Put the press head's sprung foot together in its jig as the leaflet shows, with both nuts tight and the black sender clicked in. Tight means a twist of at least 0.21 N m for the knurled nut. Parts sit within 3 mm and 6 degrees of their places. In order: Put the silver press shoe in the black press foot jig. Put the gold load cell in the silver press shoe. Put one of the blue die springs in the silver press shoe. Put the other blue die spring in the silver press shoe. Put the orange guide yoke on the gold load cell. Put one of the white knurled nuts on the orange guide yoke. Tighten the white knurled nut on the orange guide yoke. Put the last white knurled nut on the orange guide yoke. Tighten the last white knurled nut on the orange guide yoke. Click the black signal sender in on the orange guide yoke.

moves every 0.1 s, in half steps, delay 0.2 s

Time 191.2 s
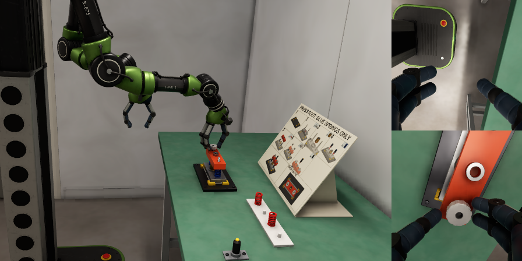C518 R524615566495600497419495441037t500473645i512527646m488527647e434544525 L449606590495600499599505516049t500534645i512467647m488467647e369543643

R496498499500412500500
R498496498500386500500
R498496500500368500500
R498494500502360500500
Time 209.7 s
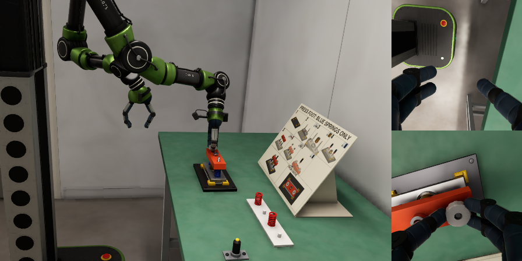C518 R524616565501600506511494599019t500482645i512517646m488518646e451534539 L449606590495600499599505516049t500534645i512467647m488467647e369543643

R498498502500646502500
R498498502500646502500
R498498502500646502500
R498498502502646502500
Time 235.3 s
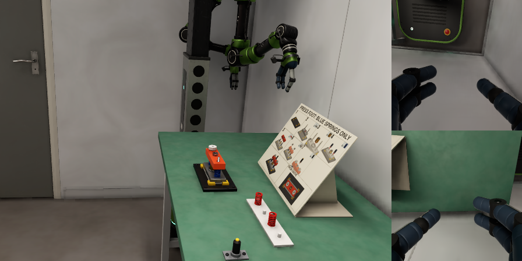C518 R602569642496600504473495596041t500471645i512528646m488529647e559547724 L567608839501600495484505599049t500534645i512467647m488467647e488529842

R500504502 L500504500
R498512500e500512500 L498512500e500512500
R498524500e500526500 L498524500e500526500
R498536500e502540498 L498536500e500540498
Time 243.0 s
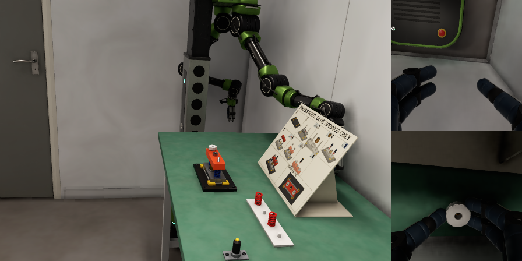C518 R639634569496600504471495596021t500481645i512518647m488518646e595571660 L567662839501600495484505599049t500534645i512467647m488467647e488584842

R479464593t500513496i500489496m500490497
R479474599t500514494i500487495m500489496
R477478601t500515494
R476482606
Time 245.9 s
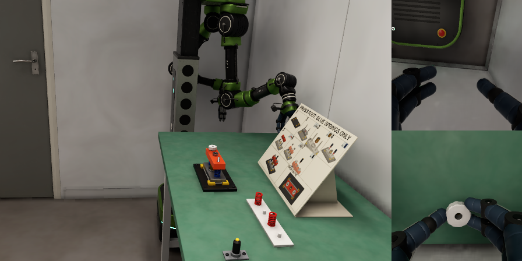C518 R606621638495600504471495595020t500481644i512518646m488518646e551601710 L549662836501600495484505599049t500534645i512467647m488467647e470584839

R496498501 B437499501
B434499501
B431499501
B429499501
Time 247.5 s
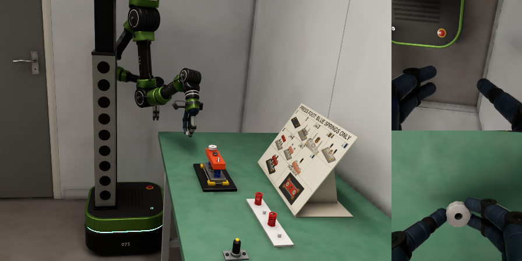C518 R498621619496600504470495595020t500481644i512518646m488518646e442601690 L440662816501600495483505598049t500534645i512467647m488467647e361584818

B475500500
B482500500
B490500500
hold
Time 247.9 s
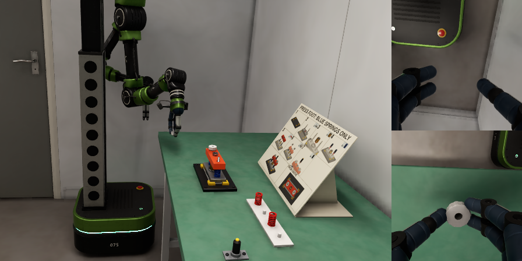C518 R483621616496600504470495595020t500481644i512518646m488518646e428601688 L425662813501600495483505598049t500534645i512467647m488467647e346584815

hold
R517496515500496500500
R533490532500492500500
R557480560500484500500
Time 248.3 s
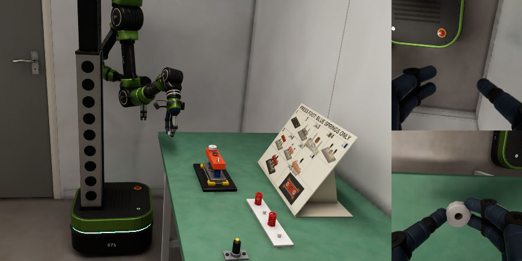C518 R481621615496600504470495595020t500481644i512518646m488518646e426601687 L423662813501600495483505598049t500534645i512467647m488467647e344584815

R578474580500480500500
R594470597500476500500
R603470603500474500500t500513496i500486495
R608468606502472500500
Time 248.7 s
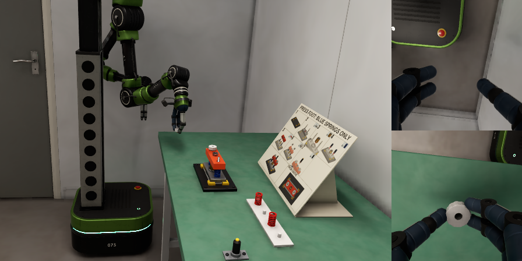C518 R490618624495600503462495592020t500481644i512518646m488518646e428601687 L423662813501600495483505598049t500534645i512467647m488467647e344584815

R608468608502472500500
R608466608502472500500
R608468608502472500500
R608466608502472498500
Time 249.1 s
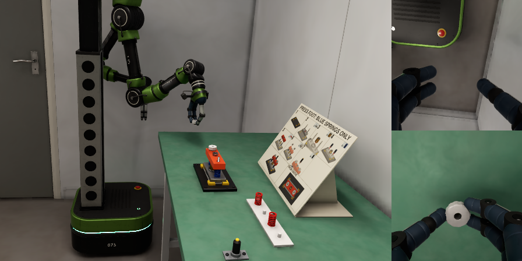C518 R509613642494600502447495585020t500481645i512517646m488517646e436600687 L423662813501600495483505598049t500534645i512467647m488467647e344584815

R606468607502472498500
R601468604502474498500
R593470593502476500500
R573476575502480500500
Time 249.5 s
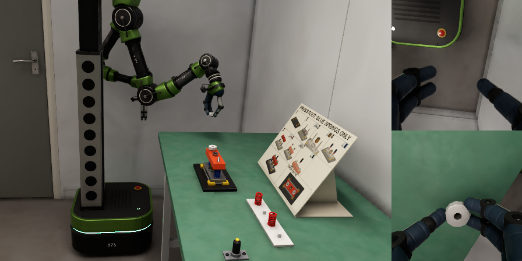C518 R529607662494600501434495575020t500480645i512517646m488517646e449597689 L423662813501600495483505598049t500534645i512467647m488467647e344584815

R551482551502486500500
R526490527
hold
hold
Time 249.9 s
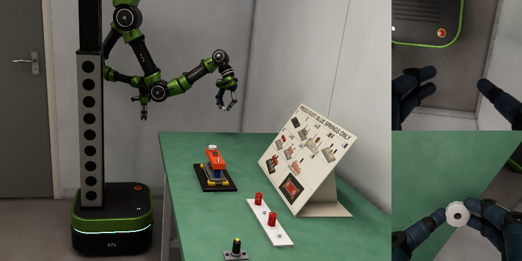C518 R543603676493600501425494566020t500480645i512517646m488517646e460592692 L423662813501600495483505598049t500534645i512467647m488467647e344584815

hold
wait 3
R498498498
hold
hold
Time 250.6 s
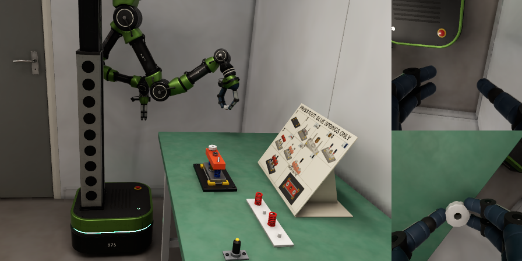C518 R544603677494600501424495565020t500480645i512517646m488517646e461592692 L423662813501600495483505598049t500534645i512467647m488467647e344584815

R498500498
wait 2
B498497500
B494488500
B489475499
B484462499
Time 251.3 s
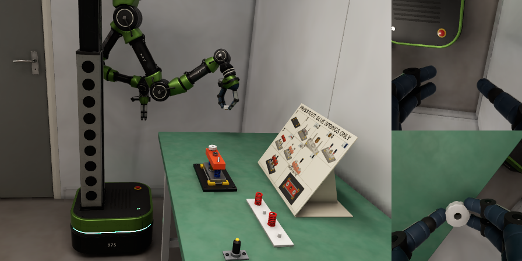C518 R544603677494600501424495565020t500480645i512517646m488517646e461592692 L423663813501600495483505598049t500534645i512467647m488467647e344584815

B479453498
B477447498
R498498498 B476445498
B477446499
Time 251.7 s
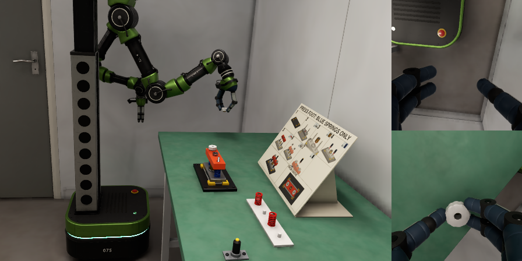C518 R540603661494600501424495565020t500480645i512517646m488517646e457592676 L419663797501600495484505599049t500534645i512467647m488467647e340584800

B479451499
B482459499
B487471499
B493484499
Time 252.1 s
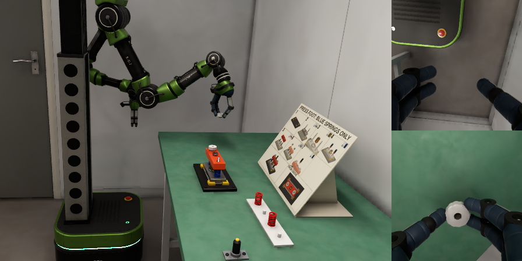C518 R534603635494600501425494565020t500480645i512517646m488517646e451592651 L414662772501600496484504599049t500534645i512467647m488467647e335584775

B498493500
B499494500
B499489500
B498482499
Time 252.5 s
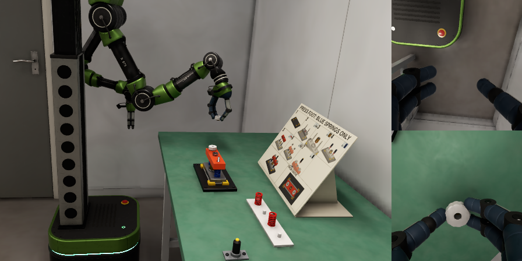C518 R531603625494600502425494566020t500480645i512517646m488517646e449592642 L411662763501600496484504599049t500534645i512467647m488467647e332584765

B497474499
B496467500
B495461500
B495457500
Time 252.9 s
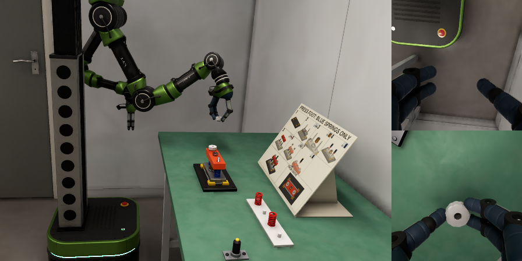C518 R532603619494600501425495566020t500480645i512517646m488517646e449592635 L412663756501600495484505599049t500534645i512467647m488467647e333584759

B494452499
B494447499
B493442499
B493438499
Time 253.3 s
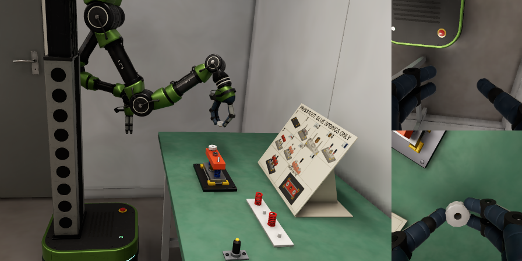C518 R533603600494600501425495566020t500480645i512517646m488517646e450592616 L413663738501600495484505599049t500534645i512467647m488467647e334584740

B492435499
B492433500
B491431500
B491430499
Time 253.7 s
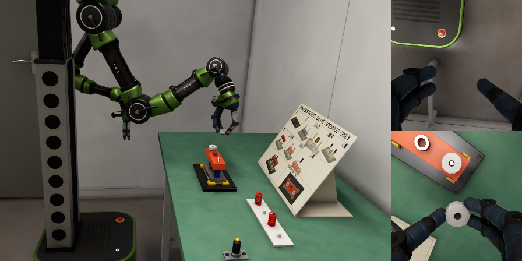C518 R534603573494600501425495566020t500480645i512517646m488517646e451592589 L415662711501600495485505599049t500534645i512467647m488467647e335584714

B491429499
B492429499
B492429499
B492431499
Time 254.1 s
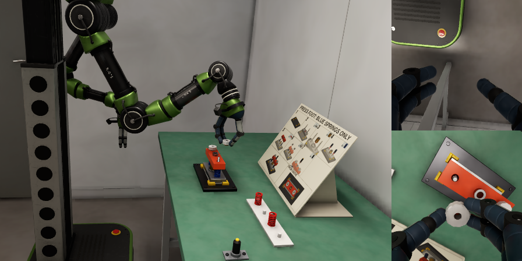C518 R534603542494600501425495566020t500480645i512517646m488517646e452592559 L416662680501600495485505599049t500534645i512467647m488467647e337584683

B492433499
B492436499
B493439499
B493443499
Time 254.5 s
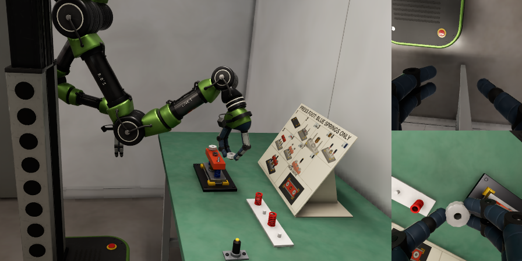C518 R536603511494600501425494566020t500480645i512517646m488517646e453592528 L418662649501600495485505599049t500534645i512467647m488467647e338584653

B494447499
B494451500
B495457500
B495463500
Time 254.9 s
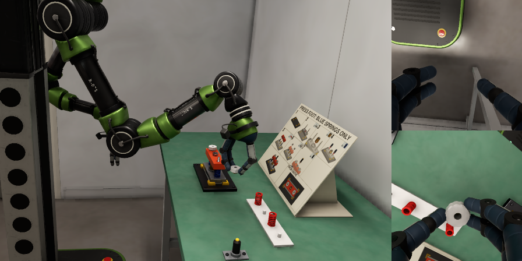C518 R537603485494600501426494567020t500480645i512517646m488517646e454592503 L419662624501600496485505599049t500534645i512467647m488467647e339584628

B496469499
B497475499
B498482500
B499488500
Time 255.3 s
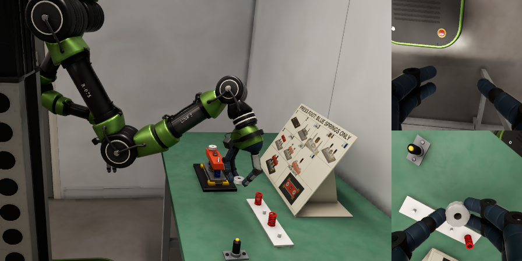C518 R537603468494600502426494567020t500480645i512517646m488517646e454592486 L419662607501600496485505599049t500534645i512467647m488467647e340584611

hold
hold
hold
hold
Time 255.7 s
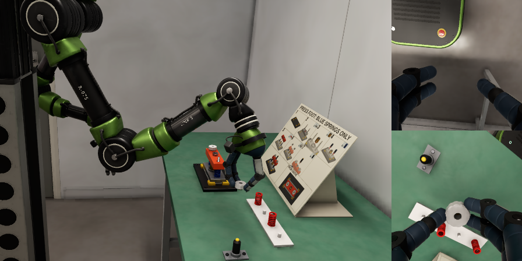C518 R537603462494600502426494567020t500480645i512517646m488517646e455592480 L420662601501600496486504599049t500534645i512467647m488467647e340584605

hold
hold
hold
hold
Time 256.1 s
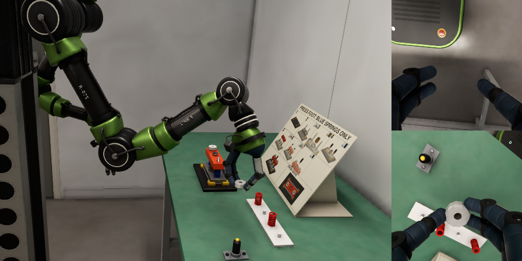C518 R537603463494600501426495567020t500480645i512517646m488517646e455592480 L420662602501600495486505599049t500534645i512467647m488467647e340584606

hold
R498496500 L498498500
R498488500e500490500 L498490500e500492500
R498478500e500478500 L498478500e500480500
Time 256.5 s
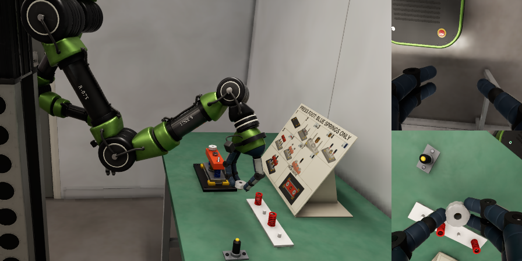C518 R537603463494600501426495567020t500480645i512517646m488517646e455592480 L420662602501600495486505599049t500534645i512467647m488467647e340584606

R498464500e500464500 L498466500e500464500
R498454500e500454500 L498454500e500456500
R498442499e504448499 L498444500e500450500
R498438499e506446499 L500438500e498448500
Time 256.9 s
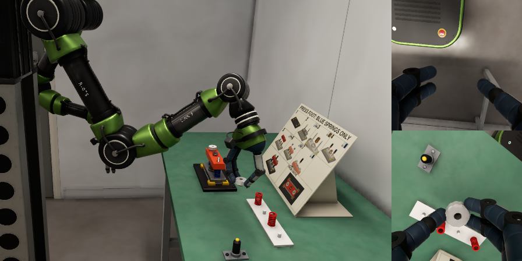C518 R537600463494600501426495567020t500480645i512517646m488517646e455589480 L420659602501600495486505599049t500534645i512467647m488467647e340581606

R498438499e504446499 L500440500e498448500
R498442500e502448500 L498444499e500448500
R498446500e502448500 L498446499e500448500
R498450500e500450500 L498450500e500450500
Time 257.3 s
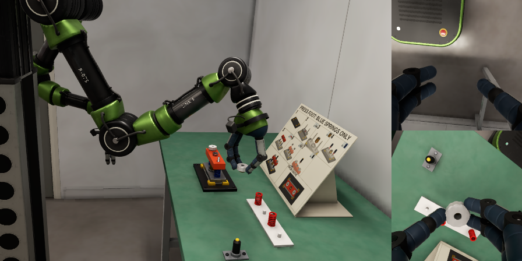C518 R537589463494600501426495567020t500480645i512517646m488517646e455579480 L420649602501600495486505599049t500534645i512467647m488467647e340571606

R498450500e500450500 L498450500e500450500
R498450500e498450500 L498452500e502450500
R498448500e500448500 L498450500e502450500
R498448500e500448500 L498450500e500450500
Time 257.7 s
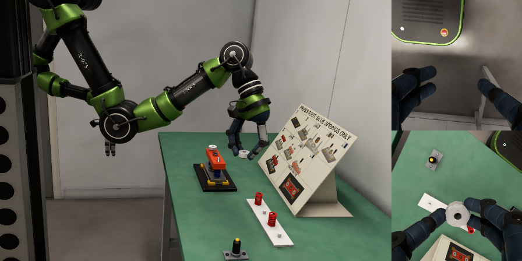C518 R537580463494600501426495567020t500480645i512517646m488517646e455570480 L420640602501600495486505599049t500534645i512467647m488467647e340562606

R498448500e500450500 L498448500e500450500
R498448500e500450500 L498448500e500450500
R498450500e500450500 L498450500e500450500
R498448499e500450500 L498450500e502450500
